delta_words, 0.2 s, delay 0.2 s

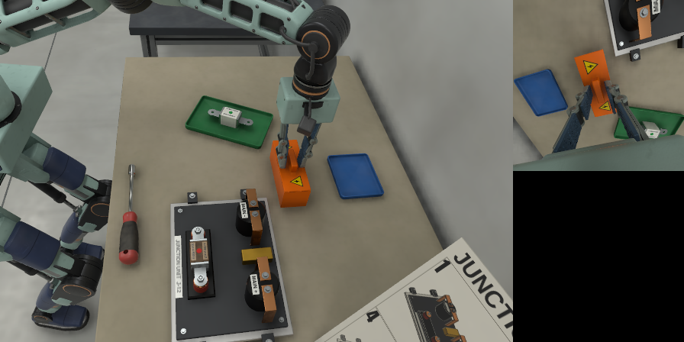R 130 594 530, 0 100 0, -99 0 -14, 30. Camera 674, 7 77 63, 100 -9 0

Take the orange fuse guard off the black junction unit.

R up 6 tipaway 0 open 3
